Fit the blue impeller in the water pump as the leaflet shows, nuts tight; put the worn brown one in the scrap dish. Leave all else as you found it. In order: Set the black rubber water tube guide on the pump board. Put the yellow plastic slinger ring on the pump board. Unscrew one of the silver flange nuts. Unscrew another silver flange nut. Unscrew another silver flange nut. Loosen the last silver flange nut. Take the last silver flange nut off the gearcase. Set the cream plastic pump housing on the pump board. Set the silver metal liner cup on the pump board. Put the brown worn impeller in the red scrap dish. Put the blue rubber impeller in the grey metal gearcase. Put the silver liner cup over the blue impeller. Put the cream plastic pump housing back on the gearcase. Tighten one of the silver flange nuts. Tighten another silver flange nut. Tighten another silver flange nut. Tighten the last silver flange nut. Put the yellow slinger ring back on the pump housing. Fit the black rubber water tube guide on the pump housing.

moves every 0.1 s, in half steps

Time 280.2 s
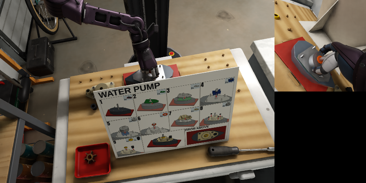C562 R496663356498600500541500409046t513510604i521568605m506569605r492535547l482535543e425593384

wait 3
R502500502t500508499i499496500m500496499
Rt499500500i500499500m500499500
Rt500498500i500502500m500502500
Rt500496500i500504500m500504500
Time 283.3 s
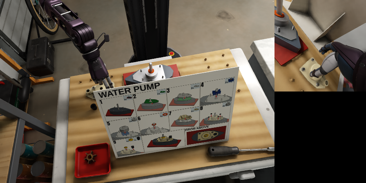C562 R449662346500600500540500408069t513499605i520580605m506580605r492533555l482533550e399601418

R441526489
R471512494
R494504499
hold
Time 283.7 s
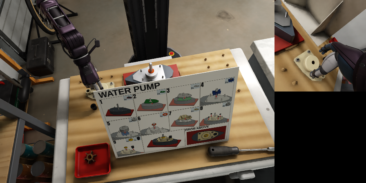C562 R441666345500600500540500408069t513499605i520580605m506580605r492533555l482533550e398602420

hold
hold
hold
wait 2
R504528500
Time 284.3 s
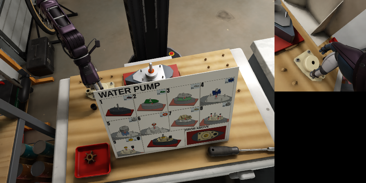C562 R441666344500600500540500408069t513499605i520580605m506580605r492533555l482533550e398602420

R504554500
R502562500
R502544500
R502524502
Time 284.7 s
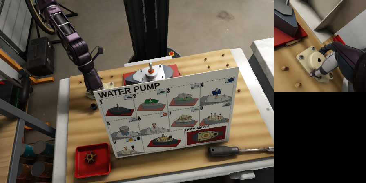C562 R441676344500600500540500408069t513499605i520580605m506580605r492533555l482533550e400601416

hold
R502500502
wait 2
Rt500510500i500490500m500489500
Rt500508501i500496501m499496500
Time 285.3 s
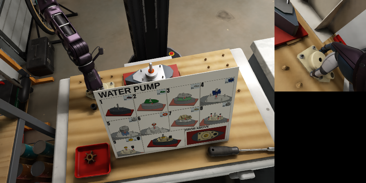C562 R441676344500600500540500408066t513500605i520578606m506579605r492533555l482533550e400601415

Rt500503500i500497500m500497500
Rt500498500i500497500m500496500
Ri500499499
Ri500497500
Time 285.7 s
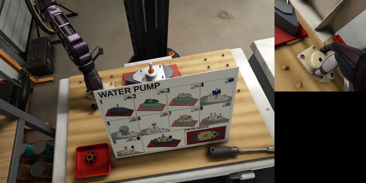C562 R441676344500600500540500408057t513503605i520573606m506572606r492533555l482533550e400601415

Ri500501500m500499500
Rt500514500i500494500m500494499r500501499l500500499
Rt501527497i499488499m499488497r500500498l500500498
Rt502534494i499484498m499483495r500500497
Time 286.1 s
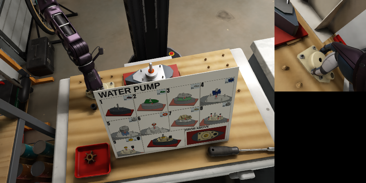C562 R441676344500600500540500408053t513505605i520571605m505571605r492534554l482533549e400601415

R502488502m499483496l501500498
R504468502t502533493i499483498m500481495r500500498l501500498
R516442505r500500498
R537420511r500500498l500500498
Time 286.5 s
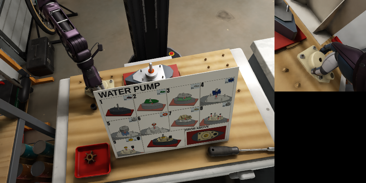C562 R443669345500600500540500408052t513506605i520571605m505571605r492533551l483533547e399601418

R560410515r500500498l500500498
R574412518t501532494m500482496r500500498
R584420517t501529495i499485498m500483496r499500498l500500498
R590430518t501527496i499486499m500484497r499501498
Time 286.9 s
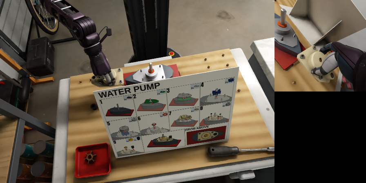C562 R457653348500600500540500408052t513505605i520570605m506571605r492533549l482533544e399600417

R596436520t501526496i499487499m500485497l500501499
R598438522t501525497i498488499m500486497l500501499
R600442521t501524497r500501499
R602448521r500501499l500501499
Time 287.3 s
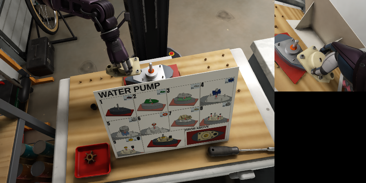C562 R475642352500600500540500408053t513505605i520570605m506571605r492534548l482534543e405595406

R606460521t501528496i499486499m499484497
R608474519t501532494i499484498m499483496r500501499e566456426
R590494516t502534494m499482496
R561510511r500501500
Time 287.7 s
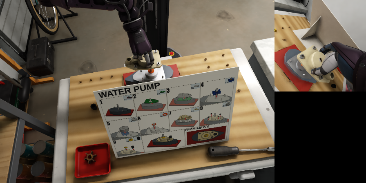C562 R494638355500600500540500408052t513505605i520570606m505570605r492535547l482535543e417588392

R533518509t502533494
R512512505500498498500m500483496
Rt501532494i498485498
hold
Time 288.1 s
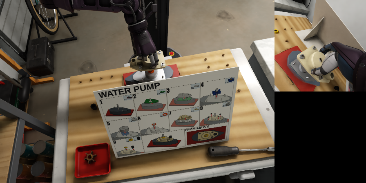C562 R496640355500600500541500409052t513505605i520570605m505570605r492536547l482535543e420588389

R502498502500500500500t501531495i499486498m500484496
R502502502t502530495i499486498
R502518502500500502500
R504538502498498504500
R504546504498498504500i498487498
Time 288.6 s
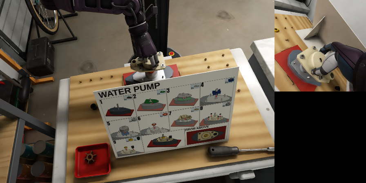C562 R497644355499600500541500409052t513505605i520570605m505570605r492536547l482535543e421589388

R504540504498498504500
R502524504t501529496m500485497
hold
hold
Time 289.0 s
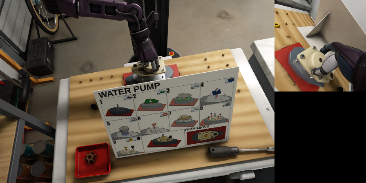C562 R497649355498600499542500409052t513505605i519570605m505570605r492536547l482535543e422591387

hold
hold
Rt502531495i499486499m500484496
R502502502
R500506502
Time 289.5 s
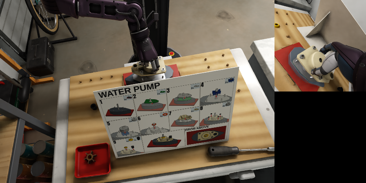C562 R497649355498600499542500409052t513505605i520570605m506570605r492536547l482535543e422591387

R500508502t502532494
R500508502
hold
R502502502
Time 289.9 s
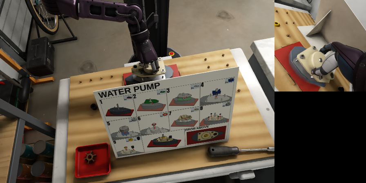C562 R497651355498600499542501409052t513505605i520570606m506570605r492536547l482535543e422592387

hold
Rt502530495
Rt502528495i499487498m499485496
R502506502t502527496m499485497
R502522502498500500500i499488499m500486497
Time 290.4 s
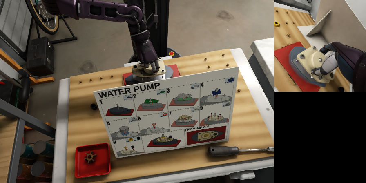C562 R497652355498600499542500409052t513505605i520570605m505570605r492536547l482535543e422592387

R502528502t501526497i499489499m500487497
R500518502t501524497i499490499
Rt500523497m500488497
hold
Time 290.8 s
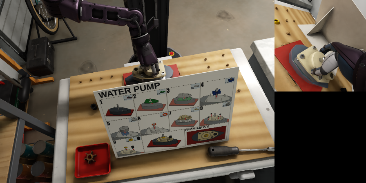C562 R497655355498600499542500409053t513505604i520570605m505570605r492536547l482535543e423594386

Rt500524497m500487497
hold
hold
R502500502
R502504502
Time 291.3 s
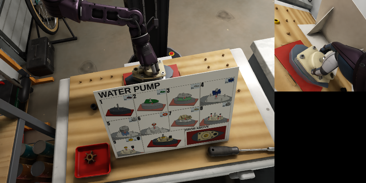C562 R497656355498600499542500409053t513505604i520570605m506570605r492536547l482535543e423594386

R502508502
R502510502
R502508502
R502508502
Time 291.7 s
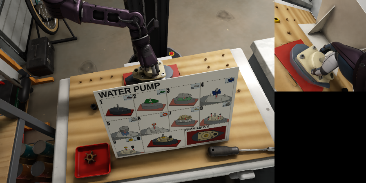C562 R497658355498600499542500409053t513505604i520570605m506570605r492536547l482535543e423595386

R500506502
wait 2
R502498502
hold
Rt502525497
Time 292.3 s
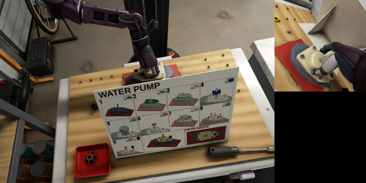C562 R497658355498600499542500409053t513505604i520570605m506570605r492536547l482535543e423596386

R502500502500498500500
R502502500
R502504500
R502506502
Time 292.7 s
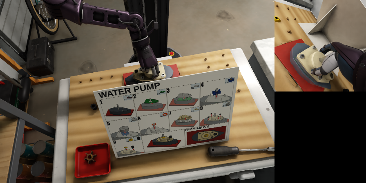C562 R497659355498600499543500410053t513505604i520570605m506570605r492536547l482535543e423596386

R502506502e500498500
R502506502e504496498
R502506502
R502506502
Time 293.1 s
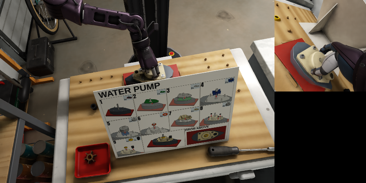C562 R497661355498600499543500409053t513505604i520570605m506570605r492536547l482535543e424596385

R502508502
R502506504
R500504504
hold
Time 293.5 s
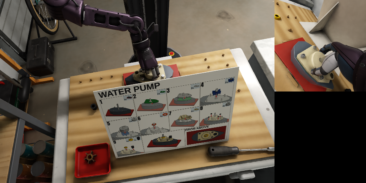C562 R497662355498600499543500410053t513505604i520570605m506570605r492536547l482535543e424596385

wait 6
R500500502t500513500i499494500m500493499
Rt500501500i500499500m500499500
Rt500498500i500502500m500502500
Rt500496500i500504500m500504500
Rt500494500i500508500m500508500r500500501l500500501
Rr500497503l501498502
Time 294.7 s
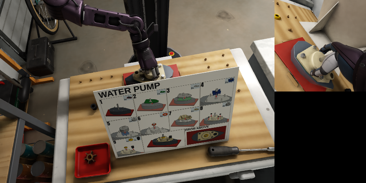C562 R497662355498600499543500409062t513500604i520575605m506575605r492536547l482535543e423596385

Rt499499500r500498505l500498504
Rt499502500i500501500m500501500r500499503l500499503
R502490502r500500502l500500502
R502476502r500500502l500501503
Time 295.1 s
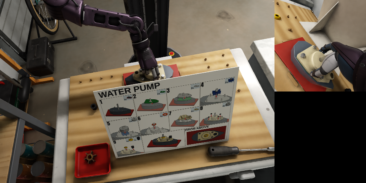C562 R497662355498600499543500409067t513499604i520579605m506579605r492534551l482533546e423596386

R502454502
R502434502
R502418502r500500502l500500501
R502412502
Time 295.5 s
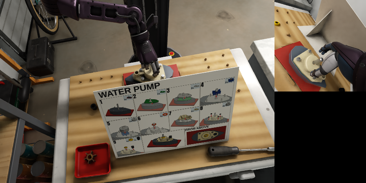C562 R497650355498600499542500409066t512500604i520579605m506579605r492534553l482534549e422592387

R500428502502500500500r500500502
R500460502l501499501
hold
hold
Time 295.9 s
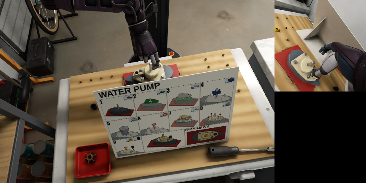C562 R496641356498600499542500409066t512500604i520579605m506579605r492534555l482533550e421589388

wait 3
Rm500499500
Rt500498500i498503500m499489498
Rt500494500i495507500m498469485
Rt500491499i494509499m499463469
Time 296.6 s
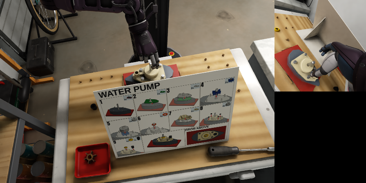C562 R496641356498600500542500409064t512498604i518582606m504566603r492533555l482533550e421589388

Rt500492499i494507499m501470464
Rm501486474
hold
Rm500498494
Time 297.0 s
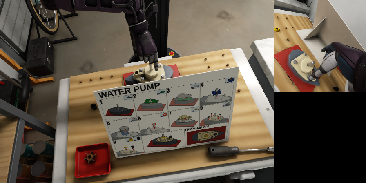C562 R496641356498600500542500409060t512490603i513588604m505537567r492533555l482533550e421589388

Rm500500496
R506502501498504502500t500504501i500495501e508492495
R512508501499510506500
R518514500499516508500t500506501i500495500
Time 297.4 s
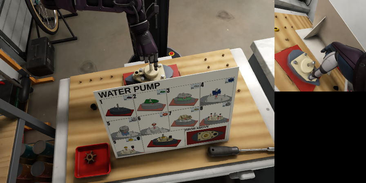C562 R497642356497600499540500408054t512493604i513582606m505537563r492533555l482533550e423588387

R522516502499518510500t500506498i500499498
R522518502499518510500t500506497i500501498e552480469
R522518502499518510500t500505495e556470471
R520516500499520510500t500504494i500497494e560464475
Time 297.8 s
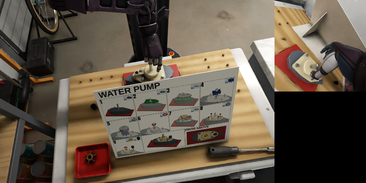C562 R501645355490600499528502404046t513500602i513580605m505537563r492533555l482533550e432584381

R520516500499518510500t500505494i500496494e560472477
R520516500499518510500t500506493i500496494e560474479
R520516502499518510500t500506493i500497494e567470482
R520518502499518510500t500505495i500496494e569474484
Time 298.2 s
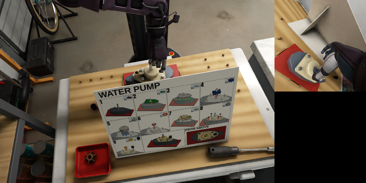C562 R504649355484599501516503401036t513507594i513575598m505537563r492533555l482533550e445579377

R520516500497518510500t500504497i500495494e571474488
R520516502499518510500t500505499i500495496e573476490
R520518502499520510500i500495498e576474493
R520516502499520510500t501506499i501496499e574480496
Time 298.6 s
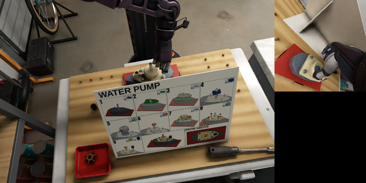C562 R508652355477597503503503400027t513512591i513568592m505537563r492533555l482533550e459573374

R520516500499518510500i501495500e574482500
R520516500499518510500i501495500e572486502
R520518502499518510500i500495500e575488506
R520518502499518510500i500495500e571494506
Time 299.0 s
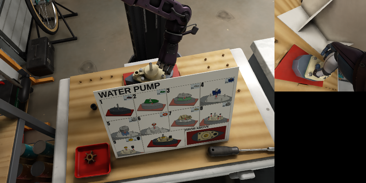C562 R511656355471596505490502401020t514517590i514563592m505537563r492533555l482533550e473571375

R520516500499518510500t500501501i500495500e565500506
R518518500499516510500t500496500i501495500e554510503
R514520503499516508500i501495500e542518500
R508522503499512506500i501495500e532520499
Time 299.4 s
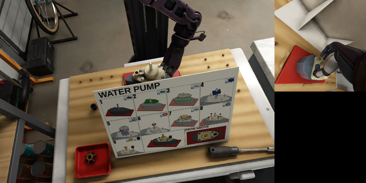C562 R514659355466594508479501402019t514515590i515557592m505537563r492533555l482533550e484572375

R504522504498510504500t499498500i500495500
R498522504t499498500i500495500
R492522505500502502500i500495500
R492518505i501495500
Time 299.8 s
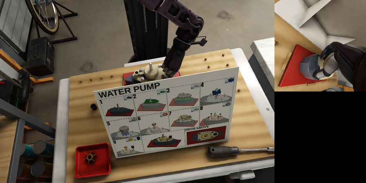C562 R514664355464593510474500403019t513512590i515551592m505536563r492533555l482533550e487576375

Ri501495500
R500502504i501495500
Ri500495499
Ri500499499
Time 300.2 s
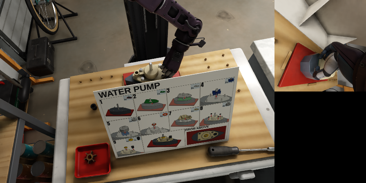C562 R513665355464593510474500403017t513512590i516546592m505536563r492533555l482533550e487576374

Rt500503500i500498498m500500499r500500499l500500499
Rt500504500i500497500r500501500l500499500
Rt501504500l500499500
Rt501504500r500500501l500500501
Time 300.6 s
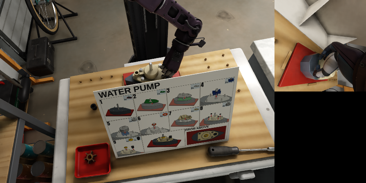C562 R513665355464593510474500403011t513516590i516543592m505536562r492534555l482532550e487576374

Rt501504500i500499500m500500501
Rt501505500l500501500
Rt500505500
Rt500505500
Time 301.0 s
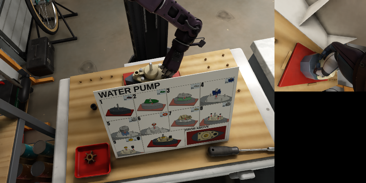C562 R513665355464593510474500403005t514521590i516542592m505536562r492534556l482533550e487576374

Rt500505500
Rt500505500
Rt500505500
Rt500505500
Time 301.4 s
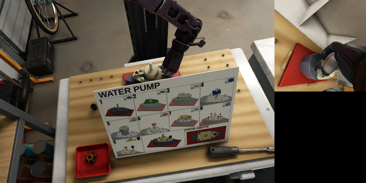C562 R513665355464593510474500403000t514527591i516542592m505536562r492534556l482533550e487576374

Rt500506500
Rt500506500
Rt500505500
Rt500505500
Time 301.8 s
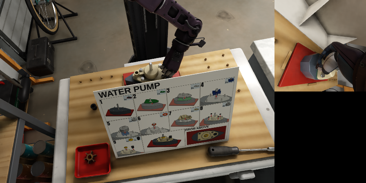C562 R513665355464593510474500403000t514533591i516543592m505536562r492534556l482533550e487576374

Rt500503500
Rt501503498i501496498m500500499r500500499
Ri501496498m500500498r500500498l500500498
Rm500500497r500500497
R498498502
R484498505m500500498r500500498l500500498e498486504
R472498504m500500498r500501498e497476506
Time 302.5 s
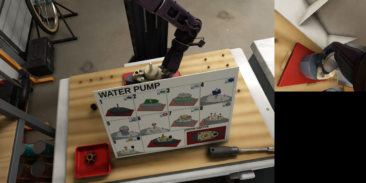C562 R512665356464593510474500403000t514533590i516542592m505536559r492534553l482533548e486576375

R474498496e494480505
R485498485
R488498477i500500499l500501499
R488500473
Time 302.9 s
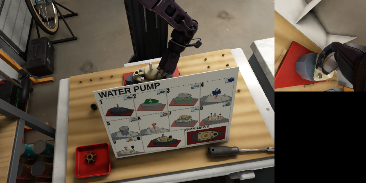C562 R510665354464593509475500403000t514532590i517540591m505536558r492535551l482533547e485573375

R486502473t501503498m500501499
R488502475
R490500473
R496500476t500505499i500498499
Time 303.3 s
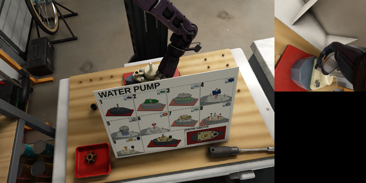C562 R509665349464593510475500403000t516530590i517541590m505537557r492535551l482534546e484574374

R513502493t499508497i500497498m500500499r500501498l500500499
R532502519m500500498r500500498l500500498
R534500545m500500498l500501498
R519498555i501496498m500500498r499500498e523492508
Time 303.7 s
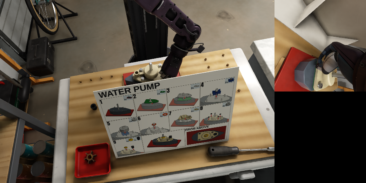C562 R512665351464593510474500403000t515533590i516542591m505537555r492535550l482534544e487575375

R492498543t500505498m500500498l500501498
R472498521r500501498
R472500498t500503499i500498499r500501499l501500500
R483500483t500502499i500499499m500500501r500500501l501499501
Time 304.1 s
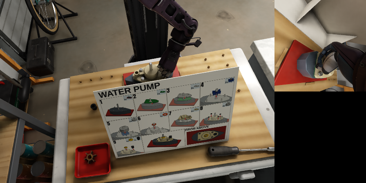C562 R510665356464593509475500403000t515533590i517541591m505537554r492536548l482535543e486573375

R490500477t500502499m500500502r500500502l501499502
R487498471m500500503r500499502l500499502
R488502473
R490500475r500500501
